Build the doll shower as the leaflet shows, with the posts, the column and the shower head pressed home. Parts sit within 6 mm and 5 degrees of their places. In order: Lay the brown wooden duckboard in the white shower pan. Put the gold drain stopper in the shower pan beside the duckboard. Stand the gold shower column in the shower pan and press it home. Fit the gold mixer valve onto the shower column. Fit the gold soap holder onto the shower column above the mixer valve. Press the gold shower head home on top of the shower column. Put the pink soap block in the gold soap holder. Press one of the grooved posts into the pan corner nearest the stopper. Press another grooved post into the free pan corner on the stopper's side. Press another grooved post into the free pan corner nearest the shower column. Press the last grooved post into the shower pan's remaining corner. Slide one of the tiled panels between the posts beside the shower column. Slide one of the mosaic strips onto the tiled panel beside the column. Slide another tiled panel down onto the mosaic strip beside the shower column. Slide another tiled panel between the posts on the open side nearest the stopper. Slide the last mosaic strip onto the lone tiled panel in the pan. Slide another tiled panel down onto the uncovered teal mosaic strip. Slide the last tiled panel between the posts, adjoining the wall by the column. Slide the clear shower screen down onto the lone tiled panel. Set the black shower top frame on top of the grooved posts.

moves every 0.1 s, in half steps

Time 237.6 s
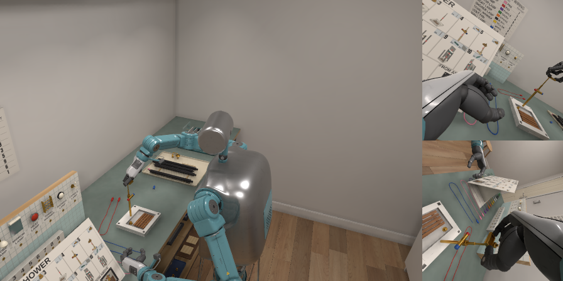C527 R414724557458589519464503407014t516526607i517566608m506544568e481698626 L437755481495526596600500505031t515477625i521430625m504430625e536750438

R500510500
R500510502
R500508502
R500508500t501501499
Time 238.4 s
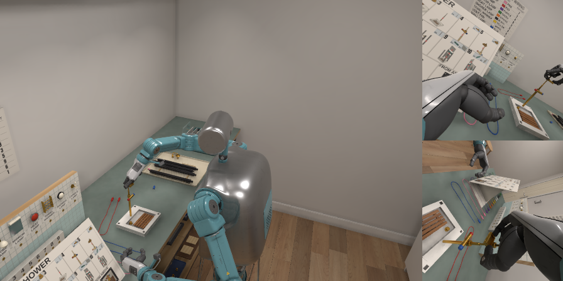C527 R414728557458589519464503407014t518525607i517566608m506544568e482700627 L438755481495526596600500505031t515477625i521430625m504430625e536750438

R500510500
R500510500
R500510500
R500510500
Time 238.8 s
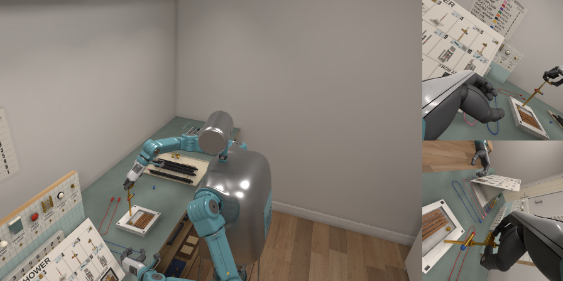C527 R414730557458589519464504407014t518525607i517566608m506544568e482701627 L438755481495526596600500505031t515477625i521430625m504430625e536750438

R500510502
R500510502
R500508500
R500508500
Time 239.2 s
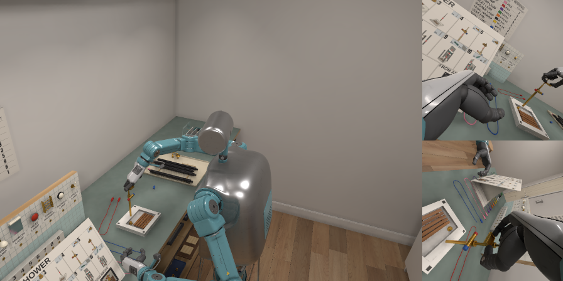C527 R414732558458589519464503407014t518525607i517566608m506544568e482702627 L437755481495526596600500505031t515477625i521430625m504430625e536750438

R500508500
R500510502
R500510502
R500510500
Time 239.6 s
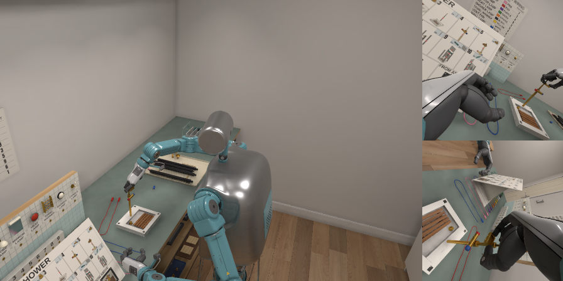C527 R414734558458589519464503407014t518525607i517566608m506544568e483704627 L438755481495526596600500505031t515477625i521430625m504430625e536750438

R500510500
R500510500
hold
R500502500
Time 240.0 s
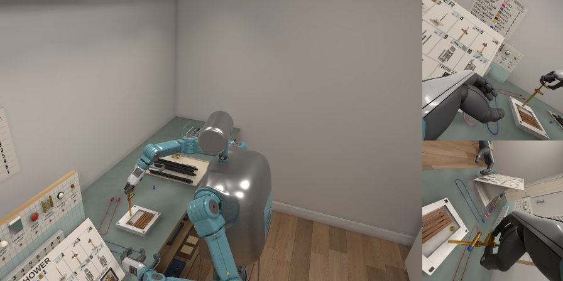C527 R414735558458589519464503407014t518525607i517566608m506544568e483705627 L437755481495526596600500505031t515477625i521430625m504430625e536750438

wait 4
Rt499502499
hold
hold
Rt499501499i500498499
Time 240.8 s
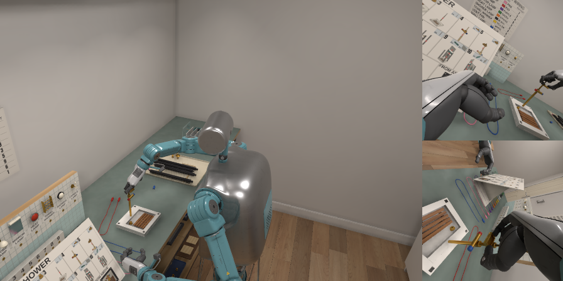C527 R414735558458589519464503407014t517525607i517566608m506544568e483705627 L438755481495526596600500505031t515477625i521430625m504430625e536750438

Rt500500499i500499500
Rt500499500i500501500
Rt501498500i500502500
Rt500497500i500503500
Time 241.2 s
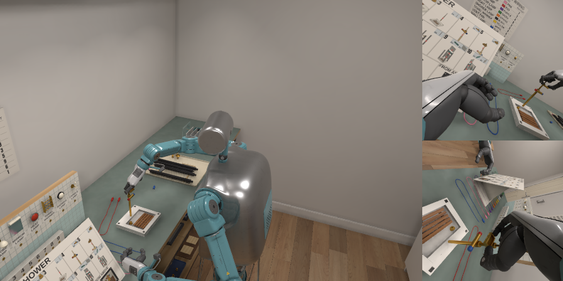C527 R414735558458589519464503407016t517524607i517567608m506544568e483705627 L438755481495526596600500505031t515477625i521430625m504430625e536750438

Rt500497500i500503500
Rt499493500i499508500m500500502
Rt499496500m500500504
Ri499505499m500500505
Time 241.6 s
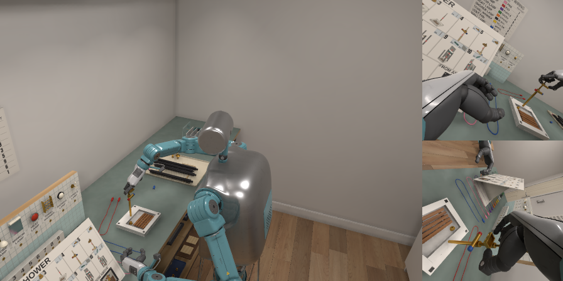C527 R414735558458589519464503407026t516518607i516575608m506544571e483705627 L437755481495526596600500505031t515477625i521430625m504430625e536750438

hold
Rm500500503
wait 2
R502500500
R508498498
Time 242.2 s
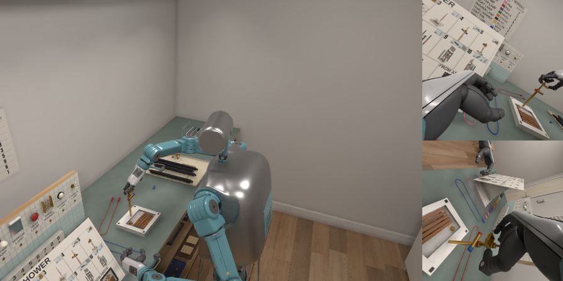C527 R414735558458589519464503407026t516518607i516575607m506544574e483705627 L437755481495526596600500505031t515477625i521430625m504430625e536750438

R513498495
R519496494t500499500i500501500
R525494493
R530490496
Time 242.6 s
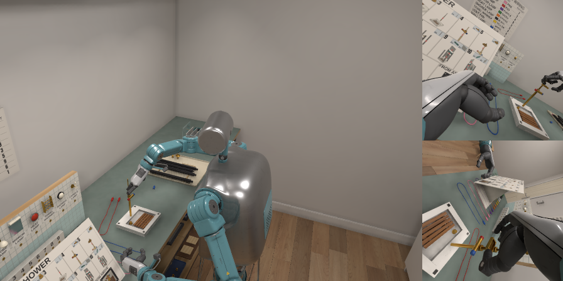C527 R418734556458589519464503407027t516518607i516576607m506544574e484705628 L437755481495526596600500505031t515477625i521430625m504430625e536750438

R538488505i500501500
R542488516500500498500t500499500
R541492532499500494500
R540496547496500491500
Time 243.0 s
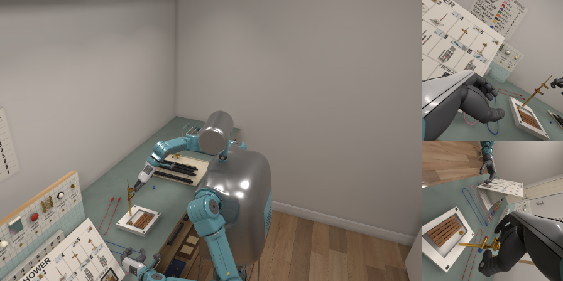C527 R427732561460590518464503407029t516517607i516577607m506544574e487704634 L438755481495526596600500505031t515477625i521430625m504430625e536750438

R535502564493500487500
R528504576493502483500
R525508583492502479500
R521510585489500478500
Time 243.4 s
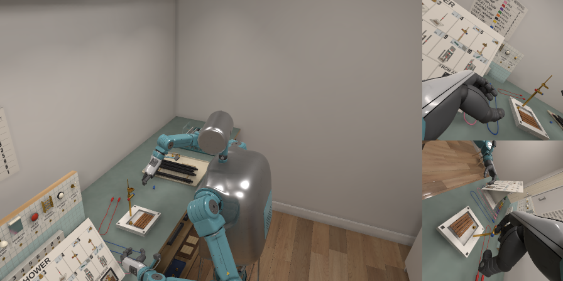C527 R433733575470594514464502407029t516517607i516577607m506544574e498705644 L437755481495526596600500505031t515477625i521430625m504430625e536750438

R520512588489500476500
R518512588491502475500
R518510588491502477500e540494527
R519510586491500477500
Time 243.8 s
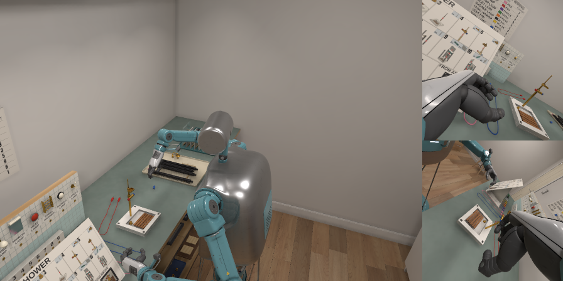C527 R439736596488599506464501407029t516516607i516577607m506544574e508705651 L437755481495526596600500505031t515477625i521430625m504430625e536751438

R518508578492500481500
R515508564493502483500
R509506547495502487500
R506504529496500493500
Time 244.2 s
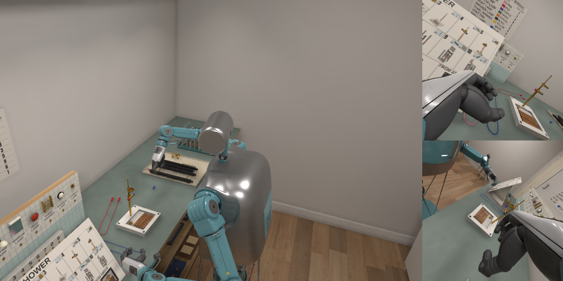C527 R442737608499600501464500407029t516516607i516577607m506544574e513705654 L438755481495526596600500505031t515477625i521430625m504430625e536751438

R503502514
R501500506500500498500
hold
hold
hold
